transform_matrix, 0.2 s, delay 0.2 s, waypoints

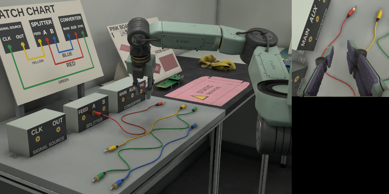R 685 -319 98, 11 -47 -88, -99 -10 -7, 28. Camera 233 886 489, 33 -89 -31, -94 -35 0
matrix: 0.060 -0.992 0.110 0.685 -0.879 -0.104 -0.466 -0.319 0.473 -0.069 -0.878 0.098; gripper: 0.028

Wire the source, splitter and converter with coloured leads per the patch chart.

matrix: -0.094 -0.994 0.064 0.676 -0.869 0.051 -0.493 -0.359 0.486 -0.102 -0.868 0.090
